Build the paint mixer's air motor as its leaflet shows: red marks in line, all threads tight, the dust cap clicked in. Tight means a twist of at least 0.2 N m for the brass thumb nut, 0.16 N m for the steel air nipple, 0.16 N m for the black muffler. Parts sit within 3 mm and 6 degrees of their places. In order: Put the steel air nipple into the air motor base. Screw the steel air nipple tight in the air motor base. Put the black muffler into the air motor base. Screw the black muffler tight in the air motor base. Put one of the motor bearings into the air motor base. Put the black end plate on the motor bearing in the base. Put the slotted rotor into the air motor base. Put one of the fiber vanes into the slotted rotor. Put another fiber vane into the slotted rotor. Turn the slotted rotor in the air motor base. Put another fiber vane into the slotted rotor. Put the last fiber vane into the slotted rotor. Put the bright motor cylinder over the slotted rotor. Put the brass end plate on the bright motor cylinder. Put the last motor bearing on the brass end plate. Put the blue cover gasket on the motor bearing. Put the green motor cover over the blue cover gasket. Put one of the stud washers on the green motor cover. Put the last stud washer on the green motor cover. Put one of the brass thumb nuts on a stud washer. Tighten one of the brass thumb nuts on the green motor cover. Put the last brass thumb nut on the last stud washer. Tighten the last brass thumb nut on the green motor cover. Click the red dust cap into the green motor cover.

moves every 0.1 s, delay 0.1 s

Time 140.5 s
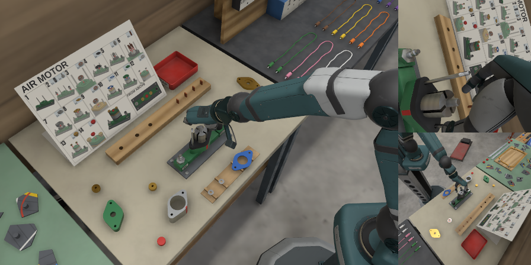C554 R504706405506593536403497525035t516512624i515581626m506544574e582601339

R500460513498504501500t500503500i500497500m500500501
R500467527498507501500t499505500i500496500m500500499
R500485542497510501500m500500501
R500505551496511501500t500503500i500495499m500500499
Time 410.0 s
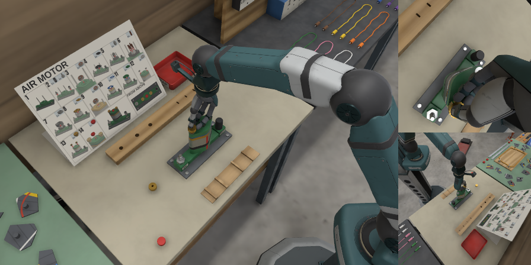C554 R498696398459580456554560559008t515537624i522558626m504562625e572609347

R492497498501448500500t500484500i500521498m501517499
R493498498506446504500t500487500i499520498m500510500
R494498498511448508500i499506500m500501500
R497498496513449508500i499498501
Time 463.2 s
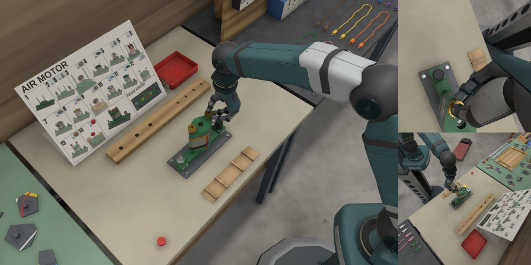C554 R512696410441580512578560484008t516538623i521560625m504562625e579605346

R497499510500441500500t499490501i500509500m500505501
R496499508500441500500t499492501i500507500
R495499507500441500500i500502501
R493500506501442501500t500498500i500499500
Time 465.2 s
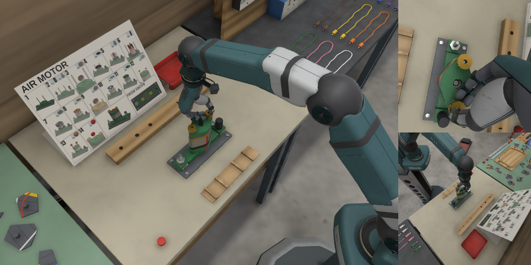C554 R508696408558580515423560480015t515532624i521562625m504561626e565618353

R500501508500548500500t500504500i500496500
R501501509500556500500t500504500i500501500
R503500510500559500500t500504500
R505500510500560500500t500499500i500499500m500499500
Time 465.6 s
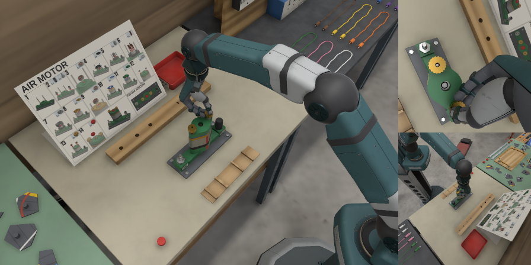C554 R508696410555580474428560534011t515535624i521560625m504562626e565621357

R506500508500560500500t500505499i500494499m500496499
R507500505500560500500t500504498
R509500504500560500500t501506498i499494498
R510501502500560500500m500497499
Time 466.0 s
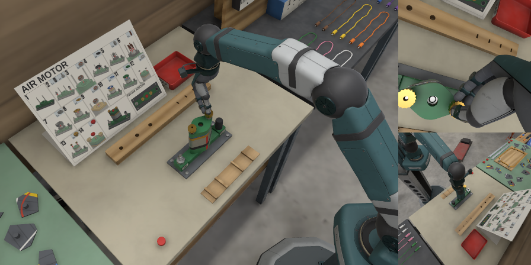C554 R508696411517580442478561576006t515538624i522558625m504560625e569619358

R511501500500560500500
R511500497500559500500
R510501495500559500500
R508501493500560500500
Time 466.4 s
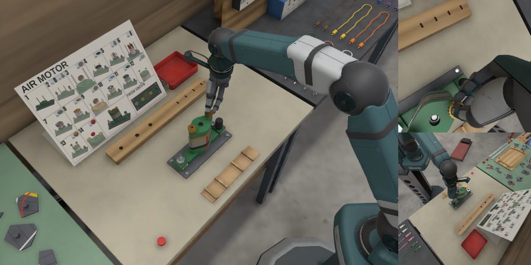C554 R511696412467580449543560567005t516538623i521557625m504559625e575612355

R506501491500560500500
R504501490500559500500t500504499
R502500490499559500500
R500500489499558499500
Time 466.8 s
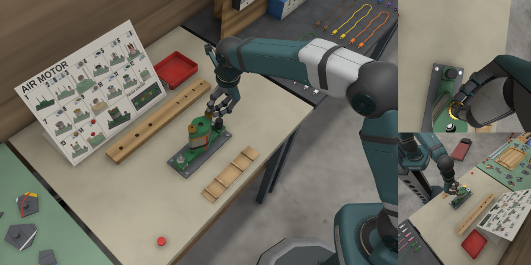C554 R512697411440579491578561513004t515538623i521557624m504559625e579607349

R498500490499553500500
R498501492500544500500
R498501496500526500500t500502500
hold
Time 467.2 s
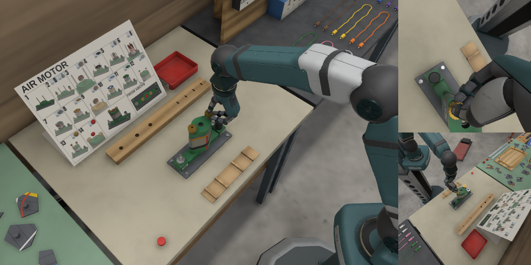C554 R513696409448579531568561460004t515539623i521556624m504559625e579605345

Rt500503499i500498500
R498501500500500500500
Rm501497499
hold
Rm500498499
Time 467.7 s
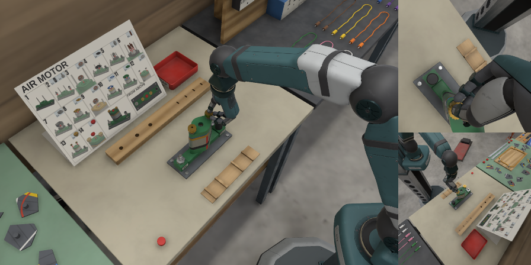C554 R513696409449580533567561457003t515539623i521556625m504559625e579605345

R498500501t500501500i500499500m500499500
R498498501500497500500t500499500i500501500m499501500
R499498503500483500500t500497500i500503500m500503500
R500498506500466500500t500494500i500505500m500505500
R500498509500452500500t500489501i500511500m500510500
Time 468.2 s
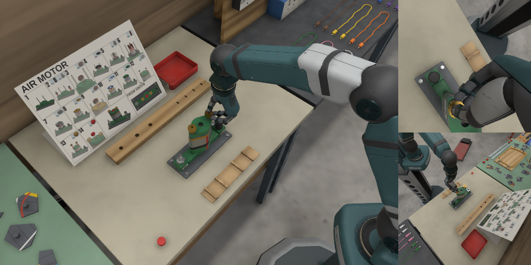C554 R512696409445580525573560467008t515538623i521559625m504561625e579605345

R499498509500444500500t500490501i500511500m500507500
R498498509500441500500t500492501i500507500m500503500
R496499508500441500500i500501500
R494500507500441500500
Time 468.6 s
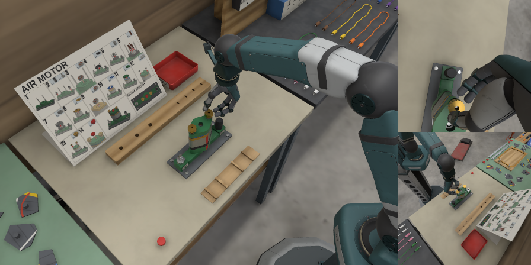C554 R512695411444580479575560528027t515527624i521570625m504569625e579607349

R492500506500440500500
R491499504500440501500
R491500502501440501500
R491500500500441501500
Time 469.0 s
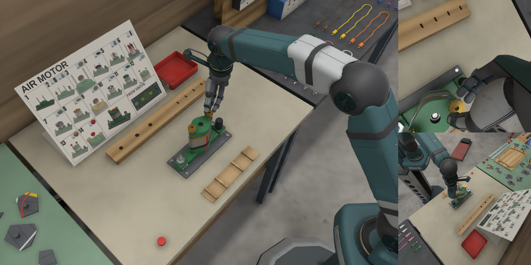C554 R510695412479580443528560574027t515526625i521568625m504568625e575612355

R491500498500440500500
R491500496500440500500
R492501494500440500500
R494500493500441500500
